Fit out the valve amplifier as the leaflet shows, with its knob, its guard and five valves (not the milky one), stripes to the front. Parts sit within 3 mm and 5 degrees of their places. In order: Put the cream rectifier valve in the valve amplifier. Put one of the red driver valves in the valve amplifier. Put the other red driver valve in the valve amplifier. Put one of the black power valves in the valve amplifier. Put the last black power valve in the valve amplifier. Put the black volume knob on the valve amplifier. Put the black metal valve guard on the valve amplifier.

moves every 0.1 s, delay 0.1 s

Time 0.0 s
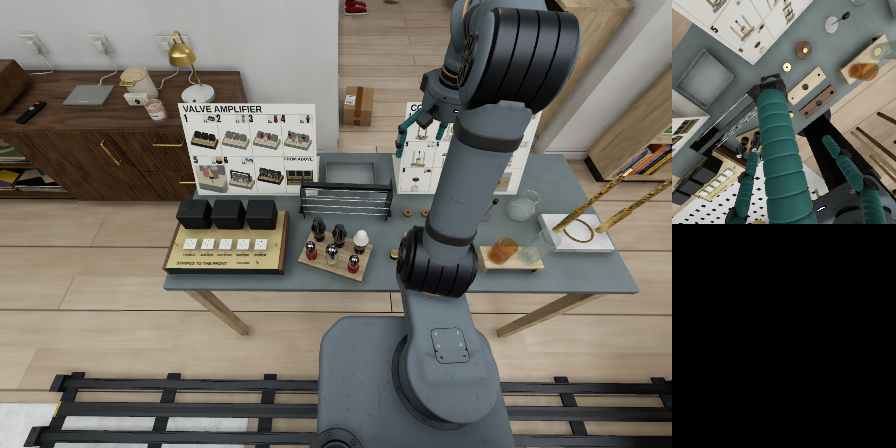C557 R555630382500600500600500498128e544542326

hold
B500503500
B500512500
B500525500
B500537500
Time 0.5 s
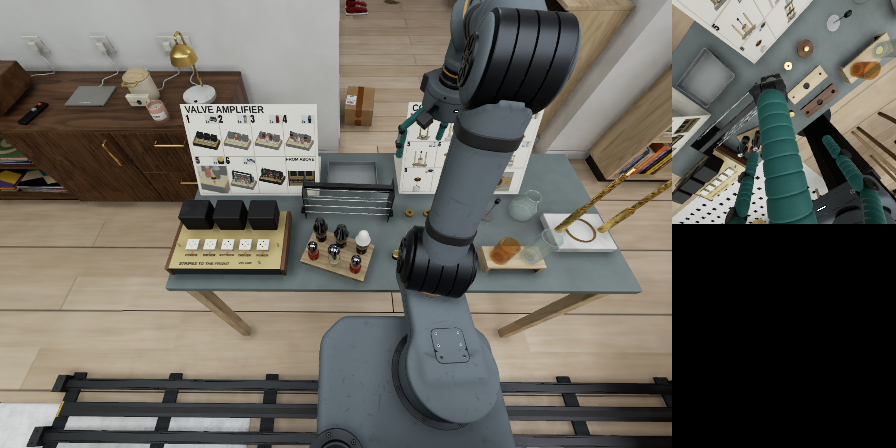C557 R555630382499600500600501498128e544542326

B500547500
B500554500
B500559500
B500562500
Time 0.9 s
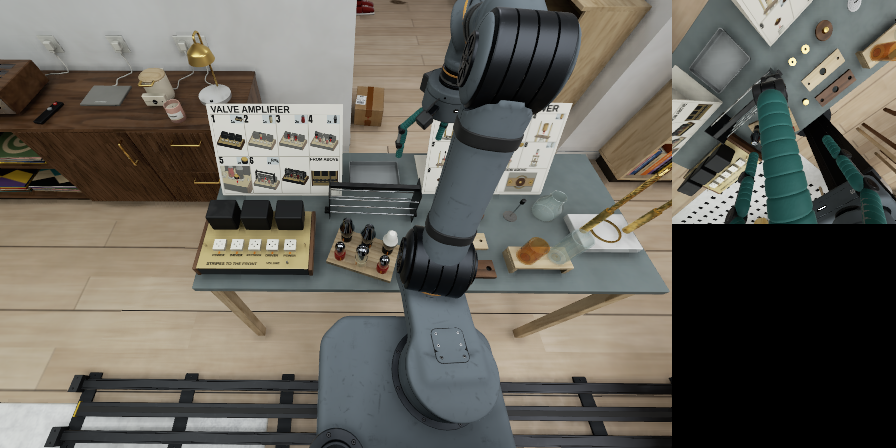C557 R555630382500600500600500498128e547542326

B500563500
B500561500
B500557500
B500550500
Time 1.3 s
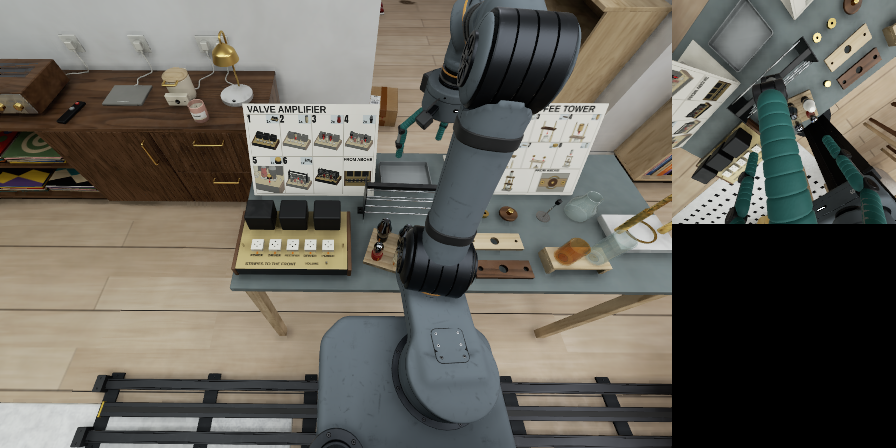C557 R555630382500600500600500498128e547542326

B500541500
B500531500
B500519500
B500507500
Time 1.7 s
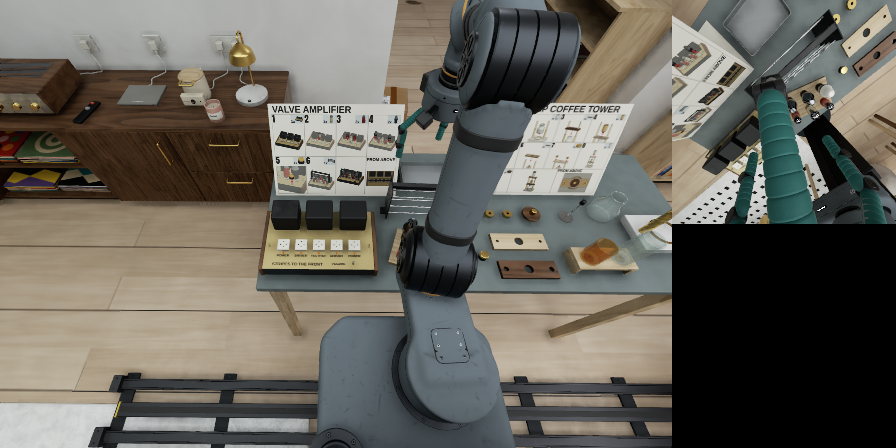C557 R555630382500600500600500498128e545542326

hold
hold
hold
hold
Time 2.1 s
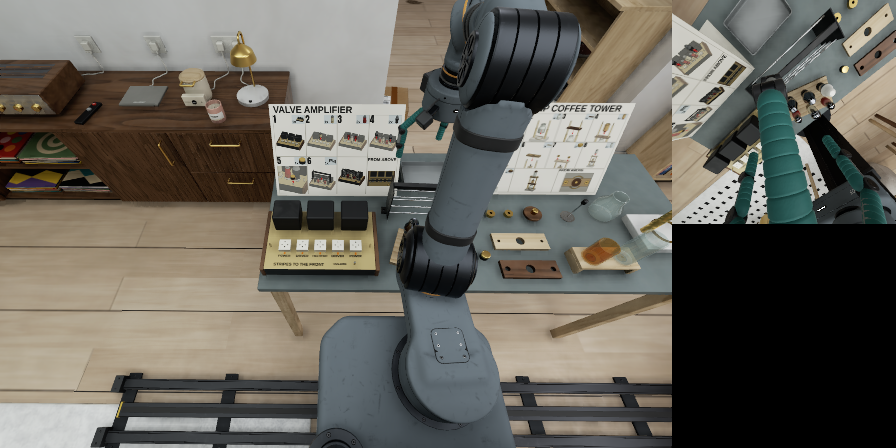C557 R555630382500600500600500498128e543542326

hold
hold
hold
R502504493500501500492
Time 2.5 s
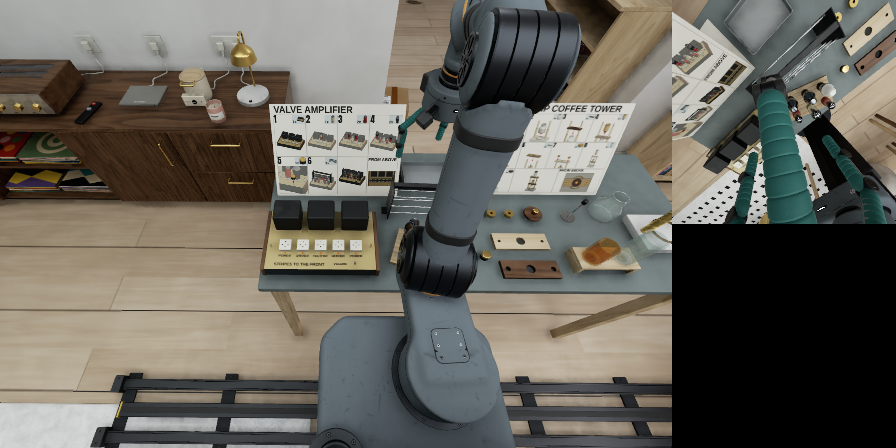C557 R555630382500600500600500498128e544542326

R505508485500502500480
R507510479500502500500
R509512476500502500471
R509514474500502500500
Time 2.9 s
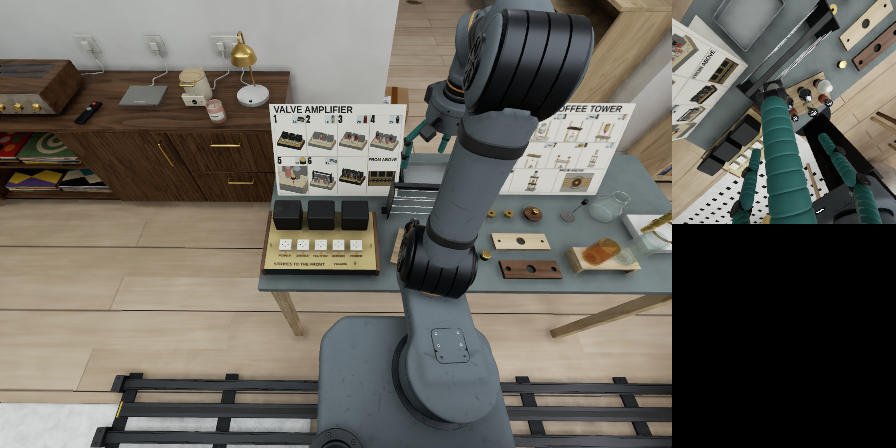C557 R557634376500600500600500496112e544541322

R508514474500503500475
R509513474499503500500
R508513475499503500485
R507511479
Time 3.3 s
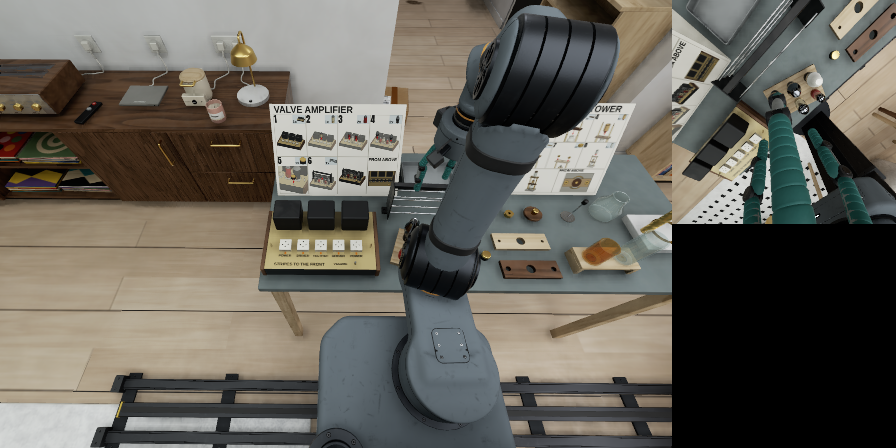C557 R561640364500600501600500492081e544539315

R505508484500502500500
R503505491
hold
R500500500
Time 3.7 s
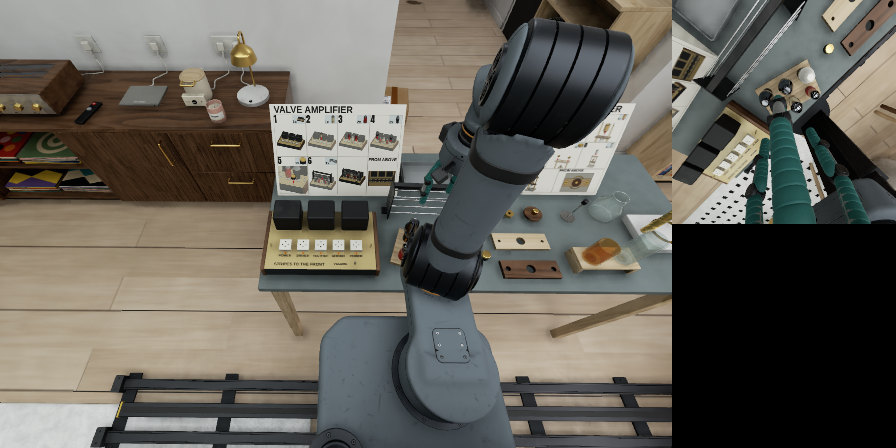C557 R563643358500600501599500489075e544538311

hold
R500501499499500500497
R501506495499503500500
R501512492500506500493
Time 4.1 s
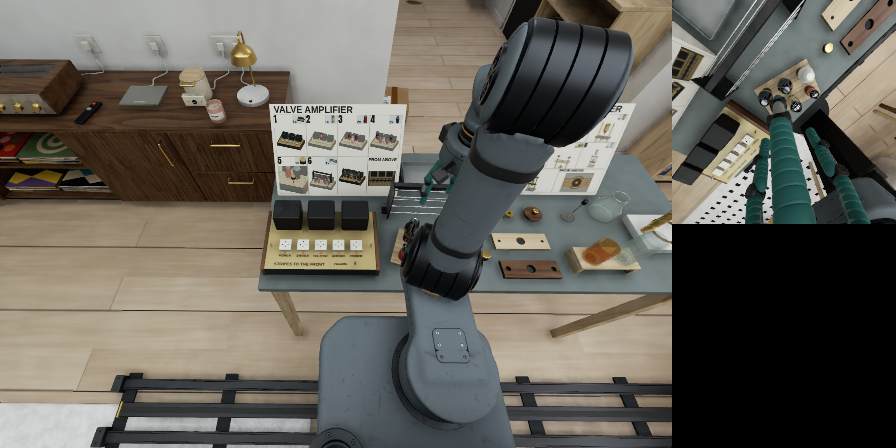C557 R563644358500600500599500489073e544538312

R501517488500508500500
R501520485500509500494
R502522484500510500500
R502523484500511500494
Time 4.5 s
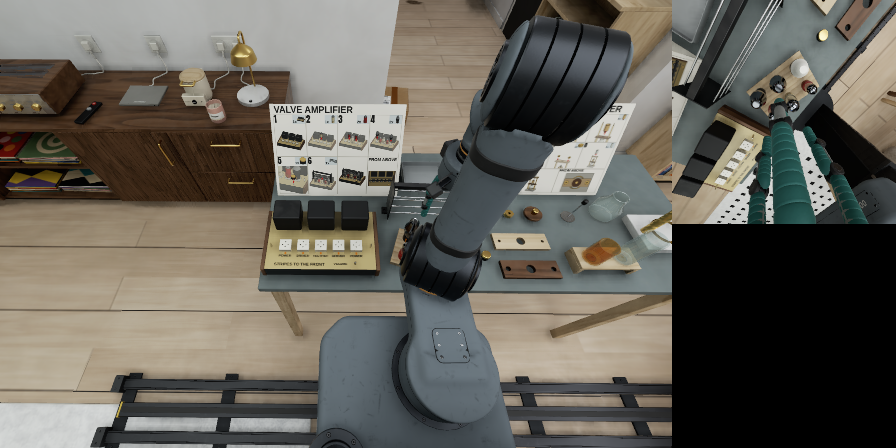C557 R564652352500600500597500476062e545539312

R503522485500511499500
R503521486500510499497e499503510
R502518487500509500500e496504511
R500514489500507500500
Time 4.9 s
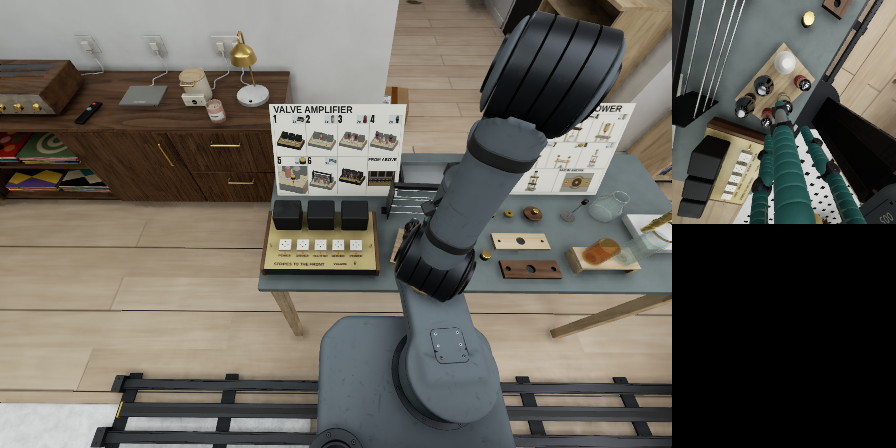C557 R565662346500600500592500461055e546539316

R500507494
R501502498500501499500
hold
hold
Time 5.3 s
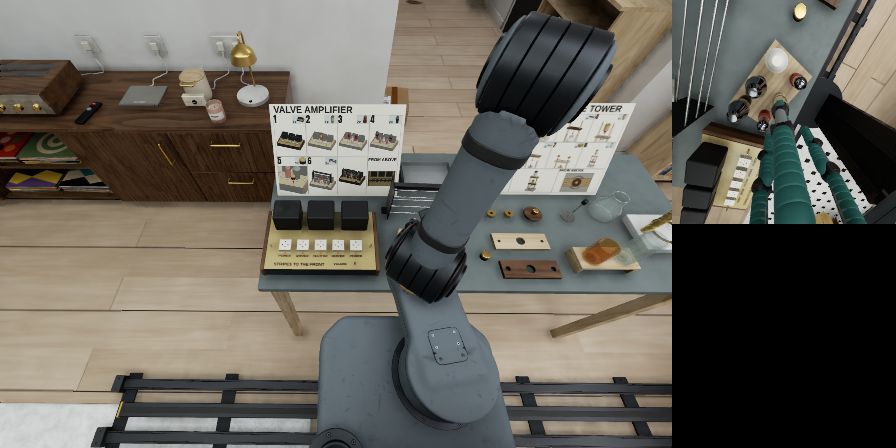C557 R565665343500600501590500456055e546541318

R501505501500500500497e499504506
R502512502500501500493
R501516502500502500500
R502518502e508511514
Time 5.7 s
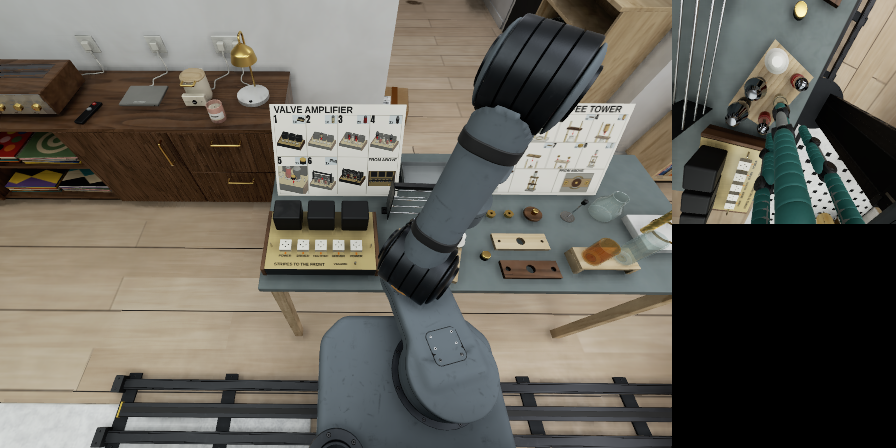C557 R565668344500600500589500455048e547542321

R502521501500501500500
R500523500e508516515
R500523501
R500522501e507517511
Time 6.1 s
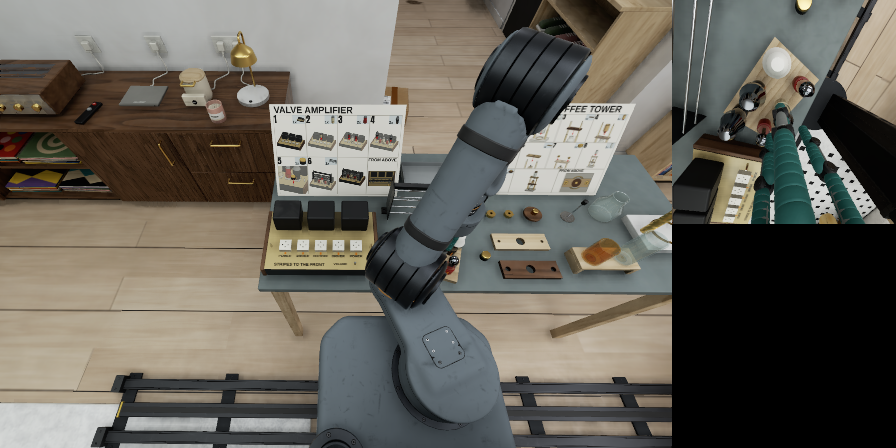C557 R566679344499600500589501454048e552548328

R501522501
R500520500e504517507
R499517500
R498513500
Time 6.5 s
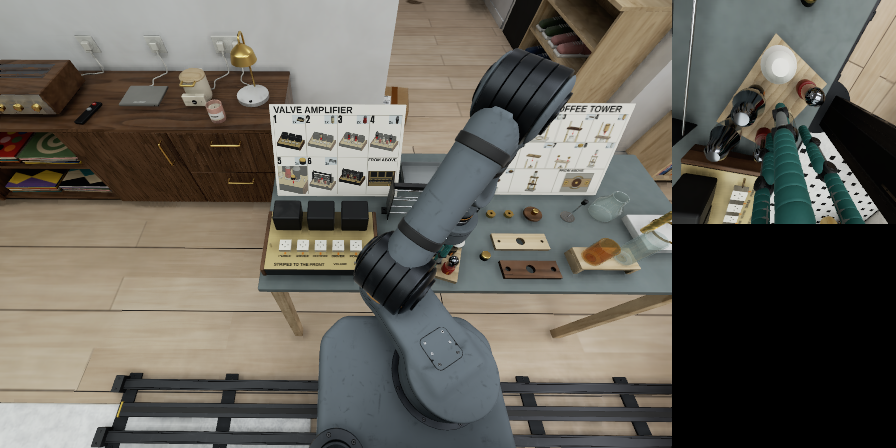C557 R566688345499600500589501454048e555556333

R500508500
hold
hold
hold
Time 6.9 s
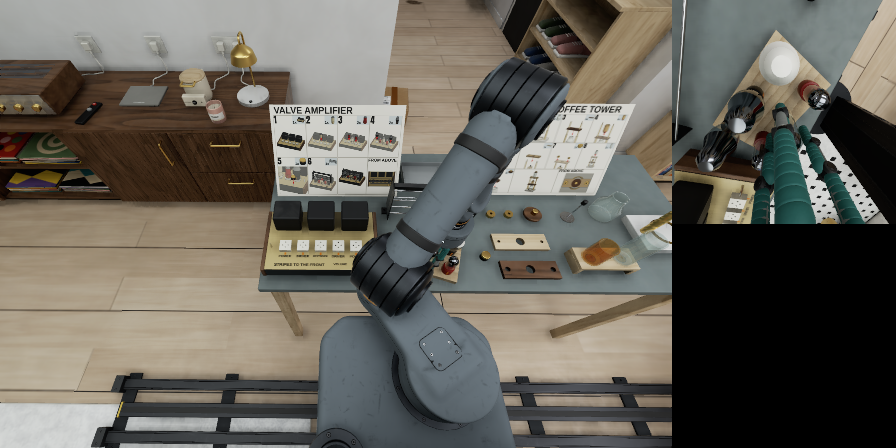C557 R566691345500600500589500454048e556560335

R500500501500500500480
R500500501
hold
hold
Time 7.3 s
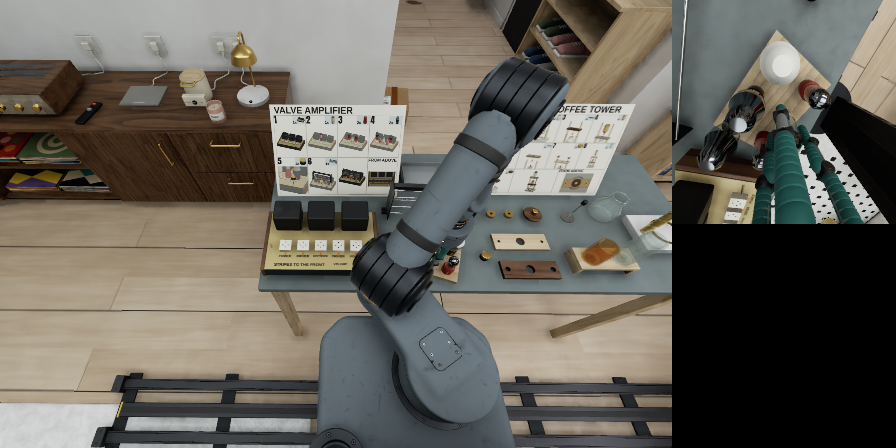C557 R566691345500600500589500454040e556560335

hold
hold
hold
R500500500500500500494
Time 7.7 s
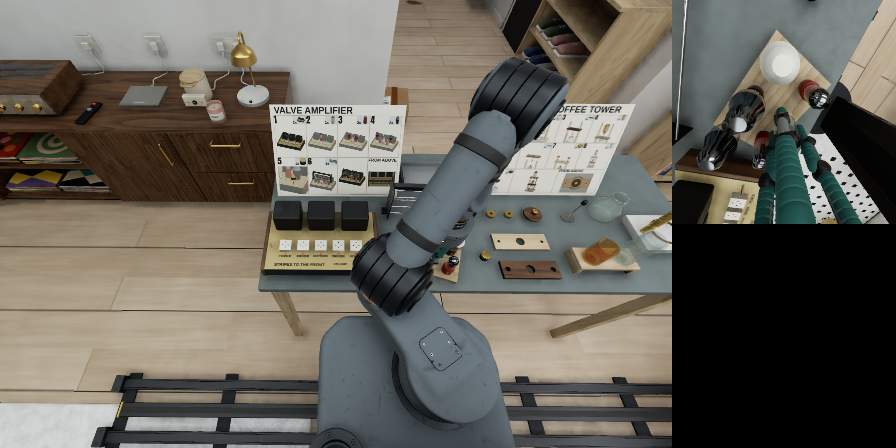C557 R566691345500600500589500454034e556560335

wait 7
R500498500e496499496
R500495499
R500492499
R500490500e491493492
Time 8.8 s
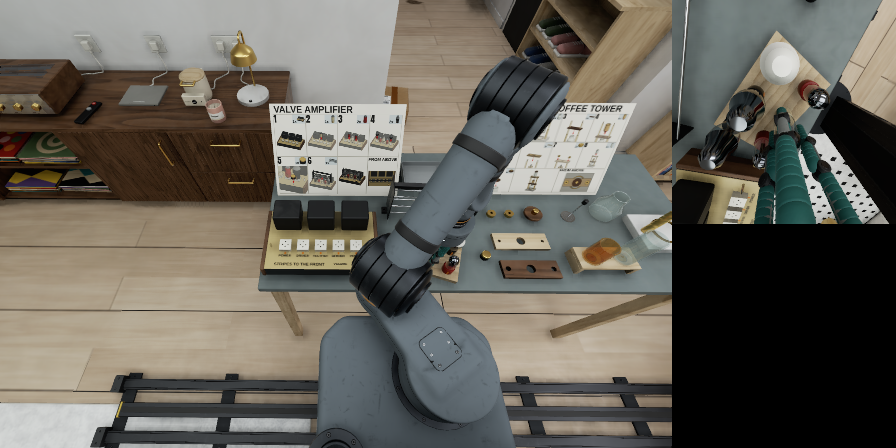C557 R566689345500600500589500454034e555558333

R500488500
R500485499
R500480500
R500475501
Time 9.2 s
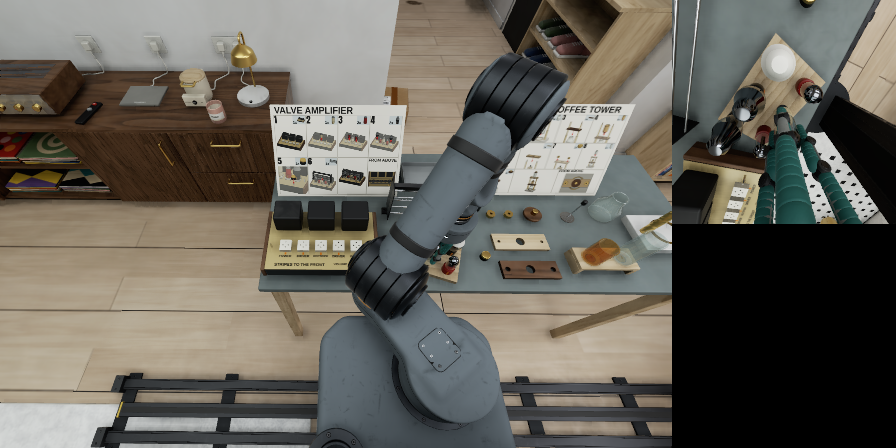C557 R566684345500600501589500454034e552555330

R499469500499498500500
R498464500499497500500
R497467501500496500500
R494473501500495500500
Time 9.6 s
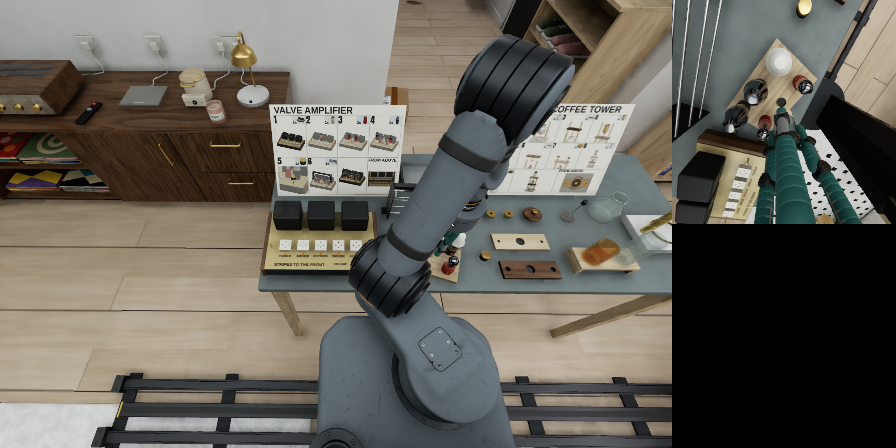C557 R565671345500600500590500456034e544547322

R485480501500492500500
R476485502499489501500
R468489502499487501500
R464492502500486500500
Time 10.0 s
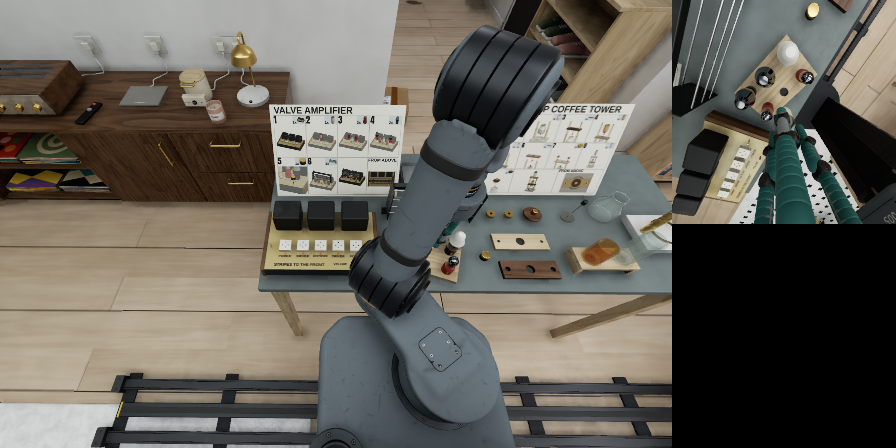C557 R559661345500600500594500467034e535542316

R465496503500486500500
R468498504500487501500
R469499504500487501500
R469500503500488501500
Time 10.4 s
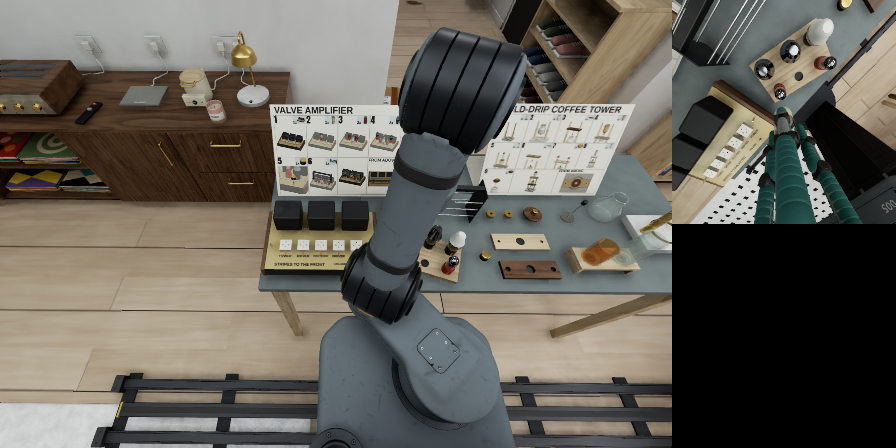C557 R544659347501600500599499488034e525541312

R468499502500488500500
R468498502500488500500
R469499502500489501500
R471500502500490501500
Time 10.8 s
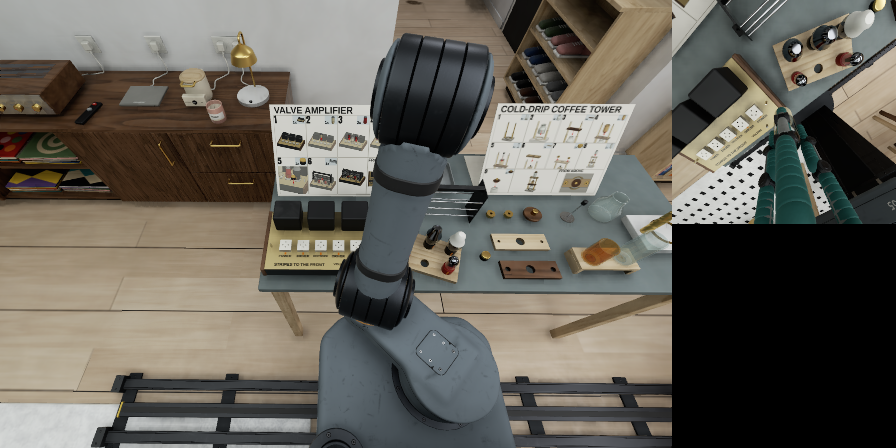C557 R530658348501600500600499507034e518540310

R472500502500491501500
R472500502500491501500
R474500502501491501500
R476499502501492501500
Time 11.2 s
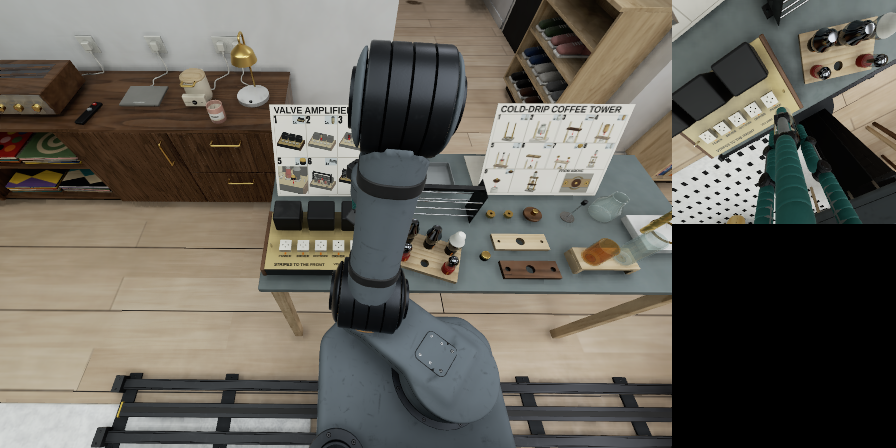C557 R517658349500600499598500521034e512541309

R478499501500493500500
R482500500500494500500
R489500500
hold
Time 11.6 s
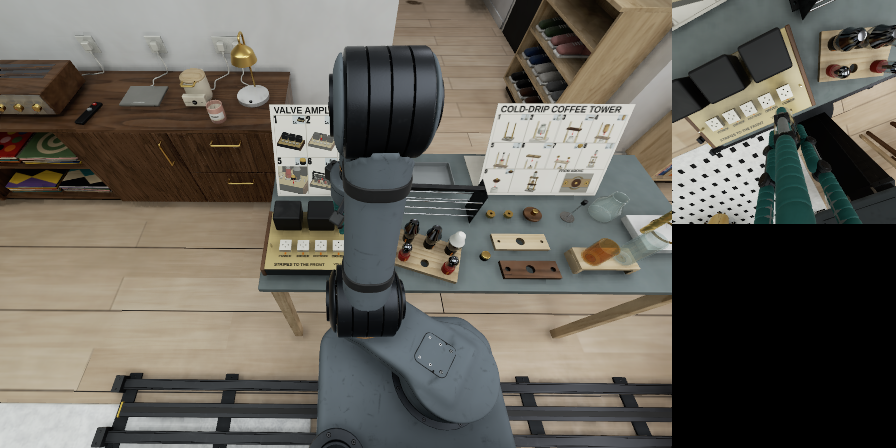C557 R507658349501600500595499532034e508541309

R500500501500500501500
hold
R500500500
R499500500
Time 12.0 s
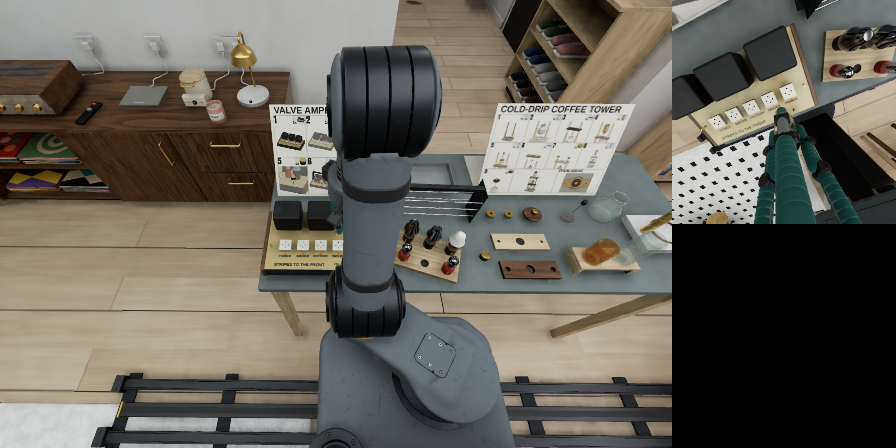C557 R506658349499600500595500533034e508541309

R495502501500498500500
R489504503500497500500
R484507504500496500500e490506504
R481508504500495500500
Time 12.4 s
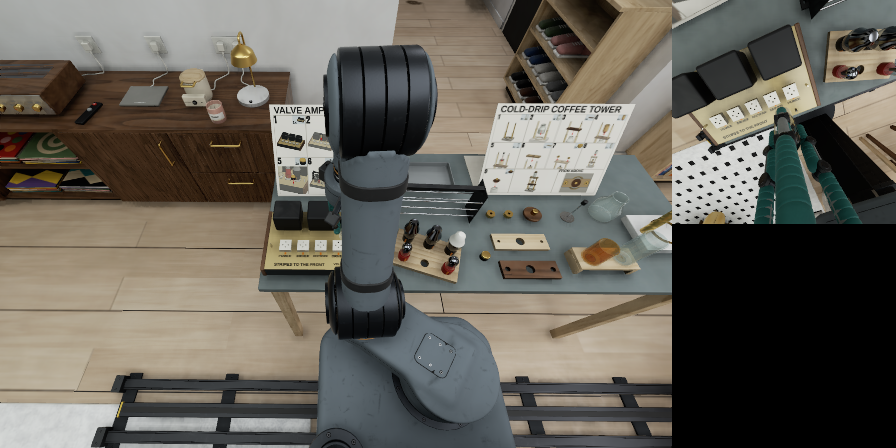C557 R504659350500600500594500535034e507542310

R479508504501495500500
R479508505501494500500
R479509505500494500500
R480508506500495501500
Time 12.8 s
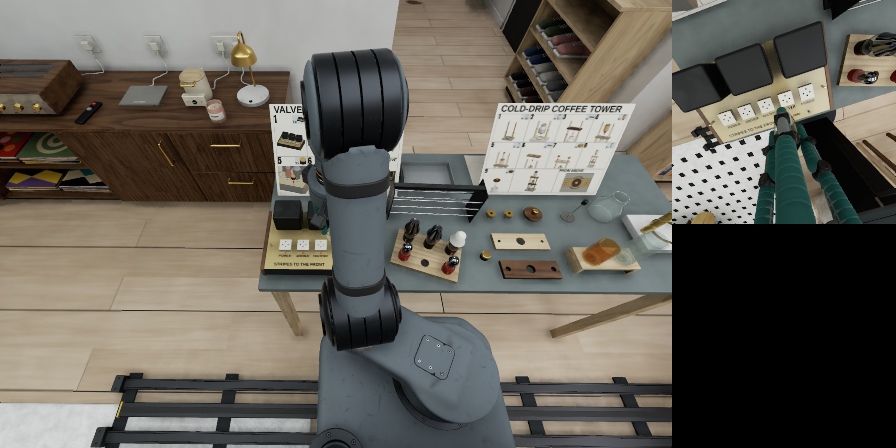C557 R495662352500600500591500542034e501544313

R483507504500496501500
R486505503501497501500
R492502502501498500500
hold
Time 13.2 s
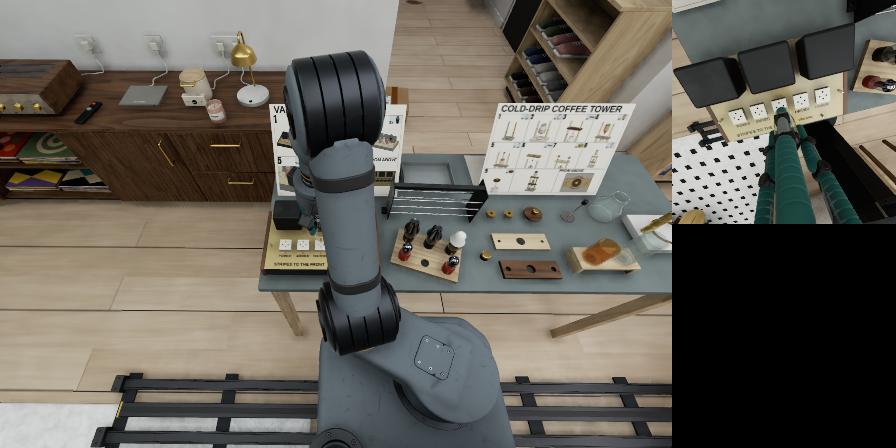C557 R488666354500600500588500548034e497547317

hold
hold
hold
R500503499
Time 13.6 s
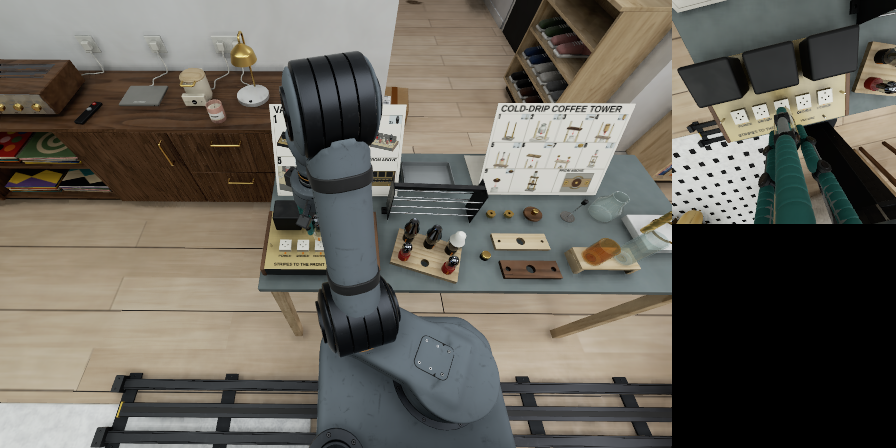C557 R487666354500600500587500549034e497547317

R501506499500499500500
R501509499
R501511499500499500500
R501512499500499500500
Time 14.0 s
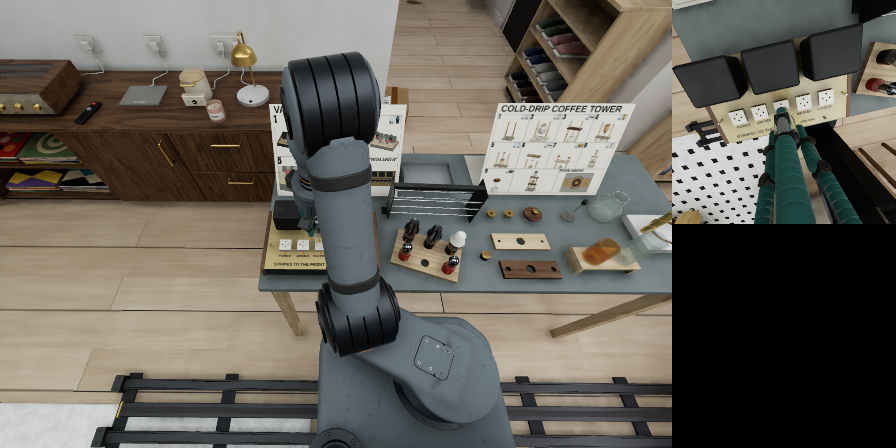C557 R487668354500600500587500550034e496548318

R500511499500498500500
R500508499
R500504500
R500502500
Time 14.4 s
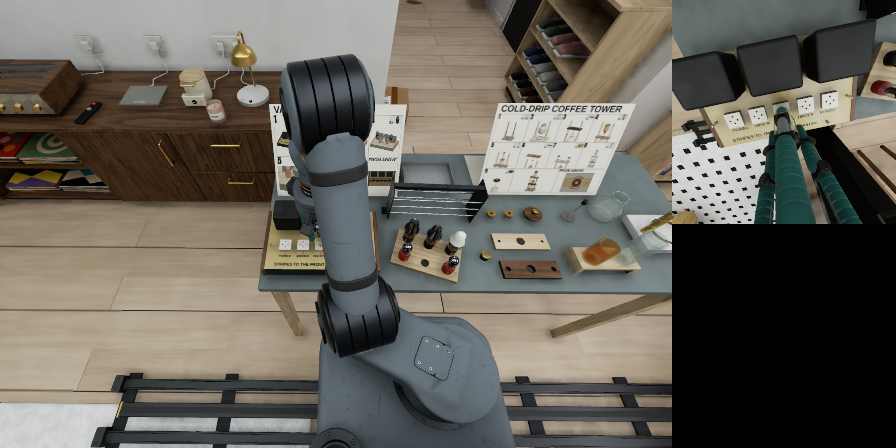C557 R487673353500600500586500551034e496550321

hold
hold
hold
R500501500
R500502500
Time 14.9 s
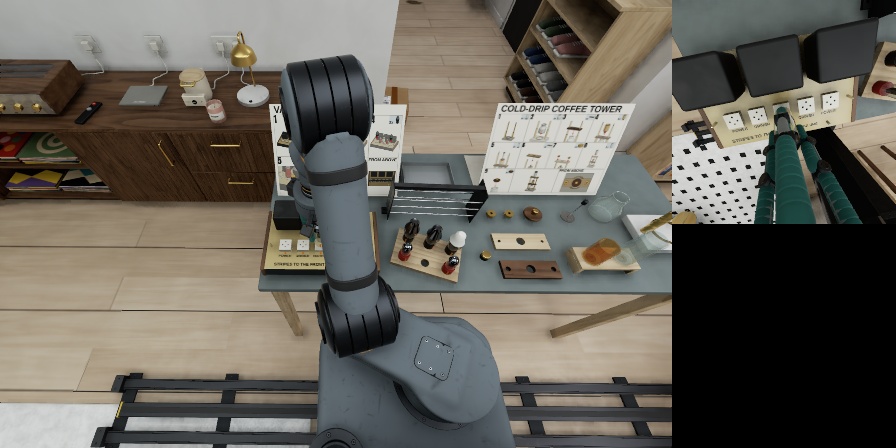C557 R487674353500600500586500551034e495550322

R499503500
R499503500
R499504500
R500505500
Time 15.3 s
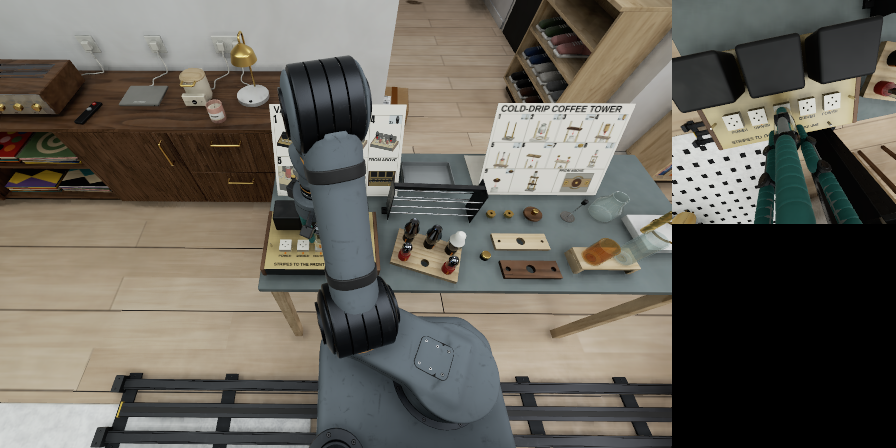C557 R487675353500600500586500551034e495551322

R500504500
R500503500
hold
R500502499
hold
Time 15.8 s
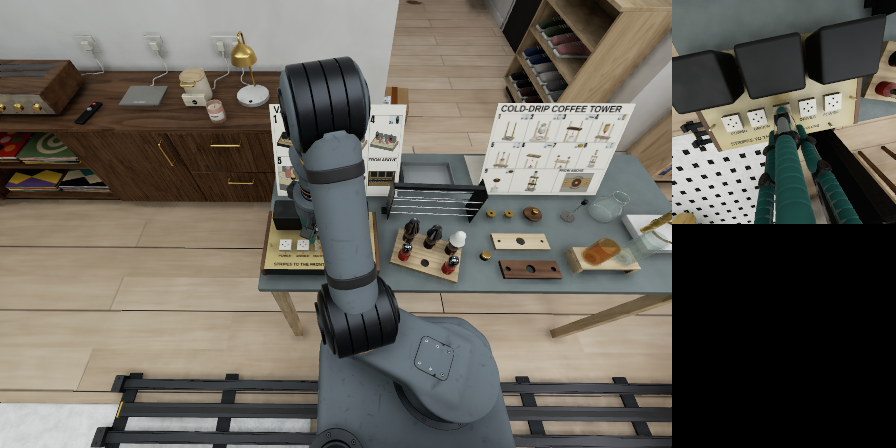C557 R487676354500600500586500551034e495552323

hold
R499503500
R499505500
R499505500
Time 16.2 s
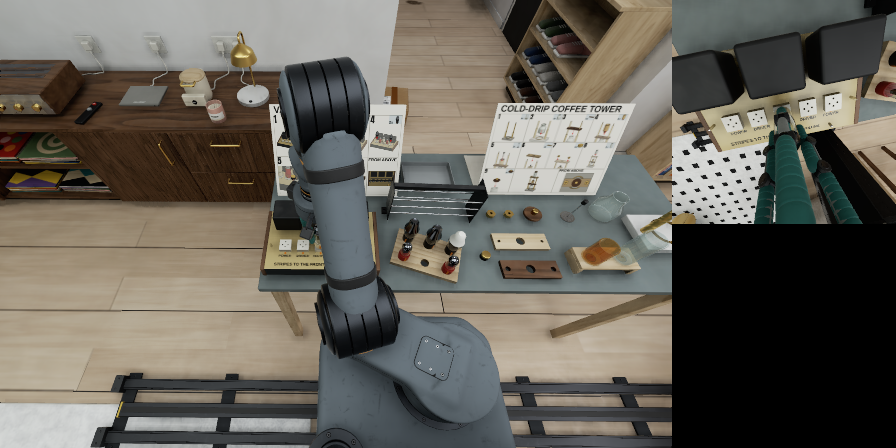C557 R487676354500600501586499551034e495552323

R500505500
hold
R500505500
hold
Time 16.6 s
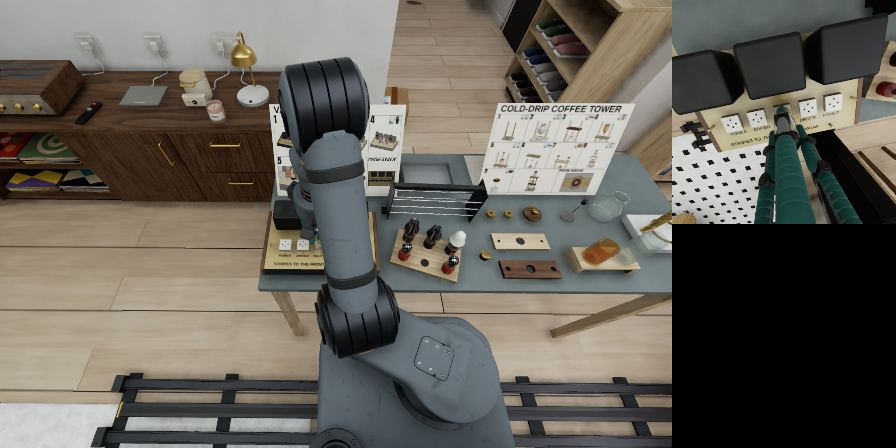C557 R487677354500600501586500551034e494552324

hold
R500505500
R500506500
R500507500
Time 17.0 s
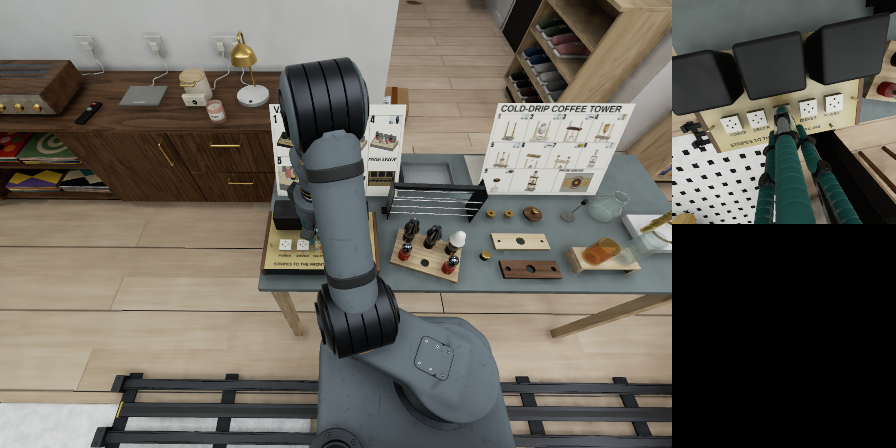C557 R487677354500600501586500551034e494553324

R500507500
R500507500
R500508500
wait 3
R500509500
R500510500
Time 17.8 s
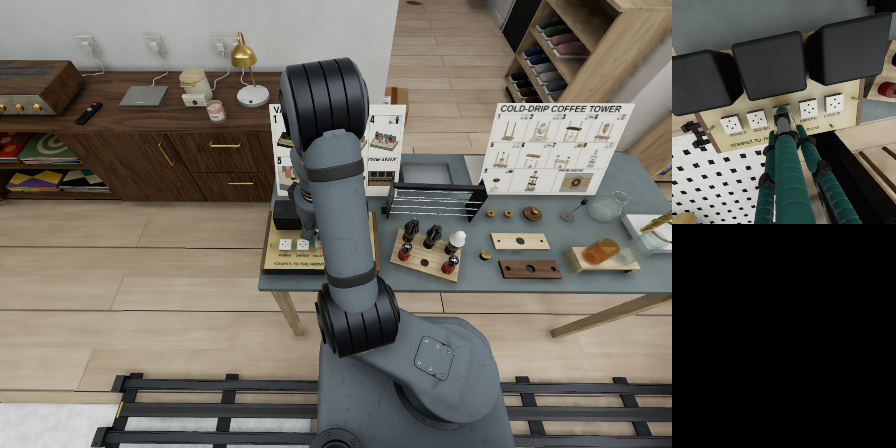C557 R487678354500600500586500551034e494553325

hold
R500511500
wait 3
R500510500
R500509500
R500507500
R500505500
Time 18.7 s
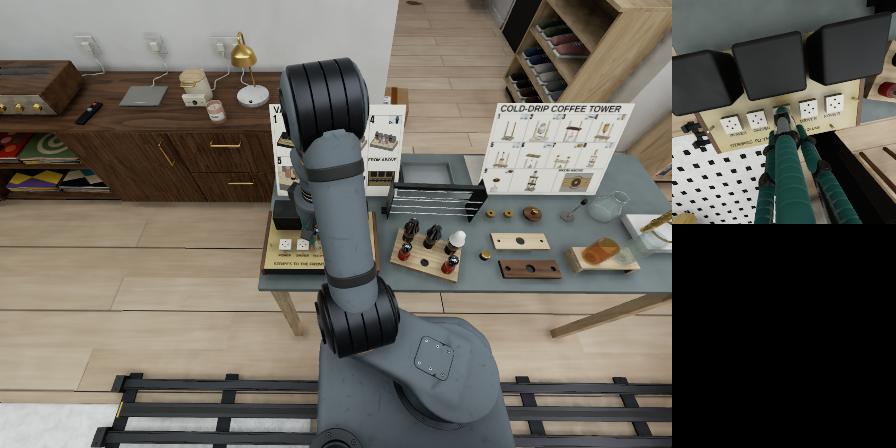C557 R487678354500600501586500551034e494553325

R500503500
R500501500
R500500500
R500499500
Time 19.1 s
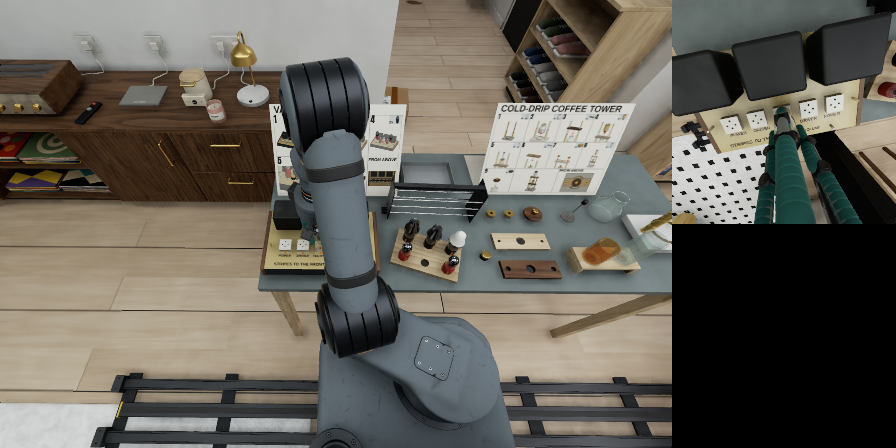C557 R487677354500600501586500551034e495553324

hold
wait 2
R500499500500500500514
R500500500500500500505
hold
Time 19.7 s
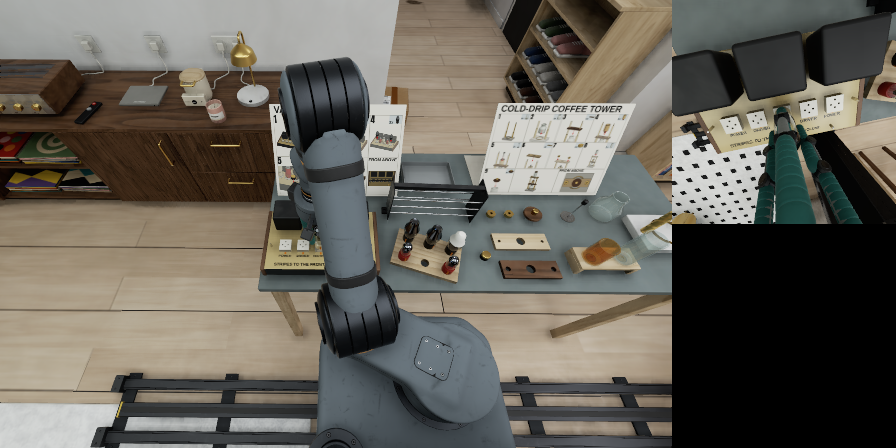C557 R487677354500600501586500551036e495553324

hold
R500500500500500500507
R500499499
R500493499
R500483500
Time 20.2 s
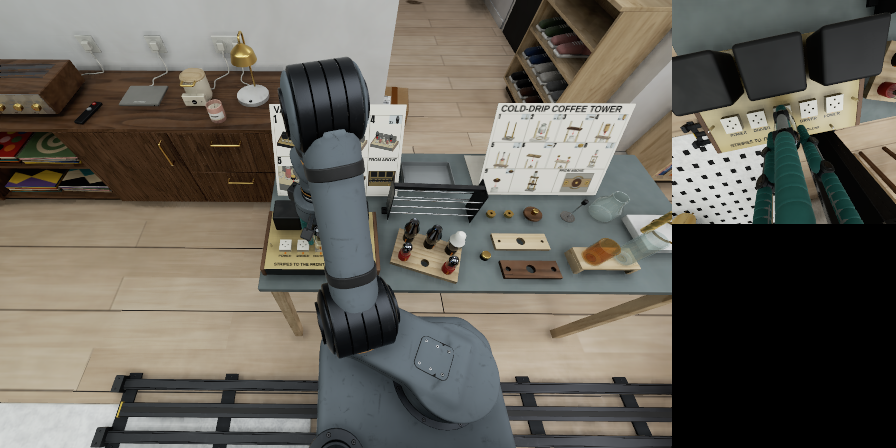C557 R487677353500600501586500551045e495552324

R500475501
R500472501
R499474501
R499479501499500500500
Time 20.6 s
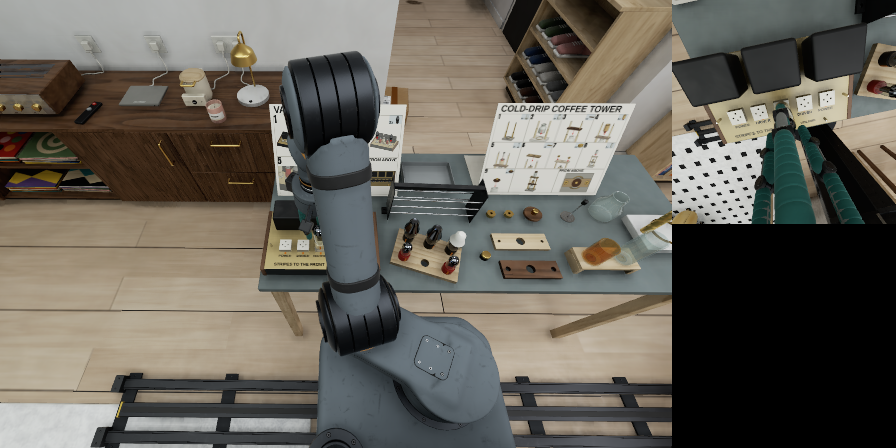C557 R487667354500600501586500551046e497547317

R500486500
R500493500
R500497500
hold
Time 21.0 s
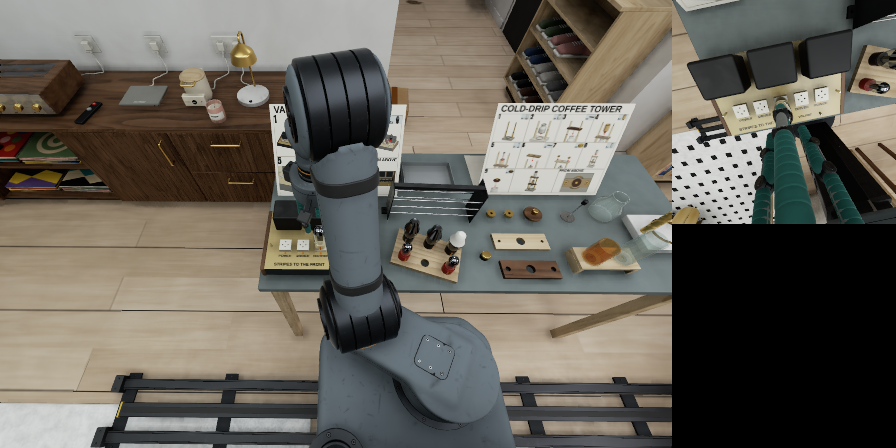C557 R487660354500600500586500551046e498545313

hold
R510500499500498500503
R521499498500497500503
R531498498500496500503
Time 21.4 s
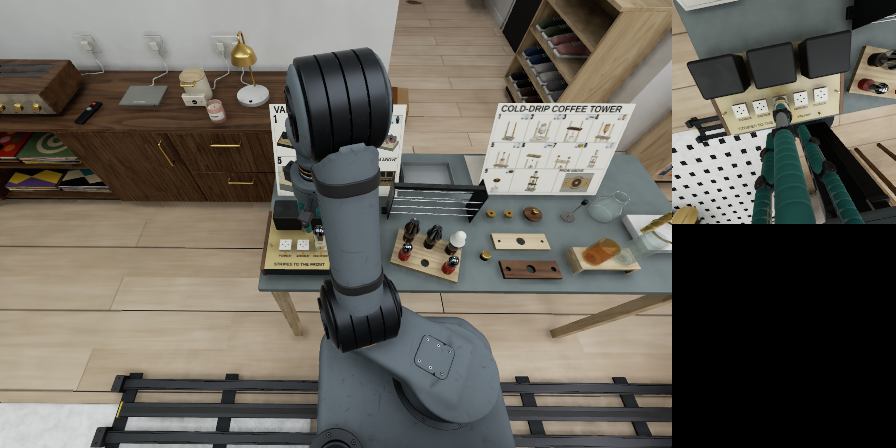C557 R489660353500600500585500553046e500544313

R538498497500494500493
R543501497500493500500
R546504498500493500500
R548506499499493499500
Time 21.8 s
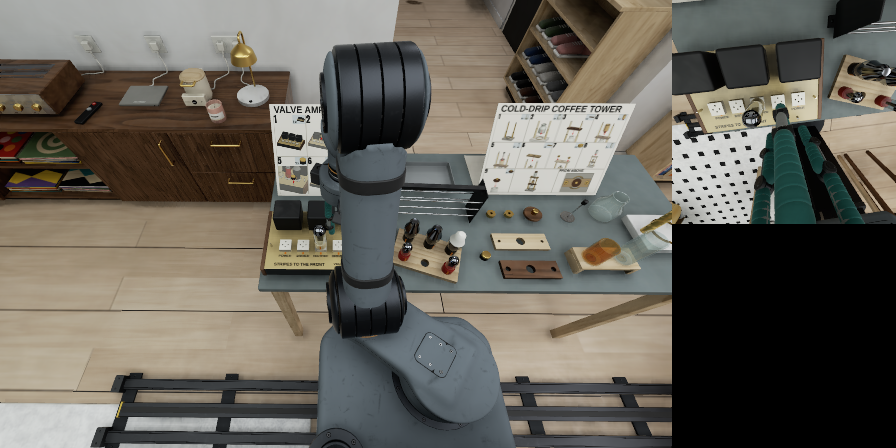C557 R505660352499600501580500560044e508542312

R549507499499492499500
R548510498500492499500e522503510
R545512497500493499500
R540513497500494499500e520508512
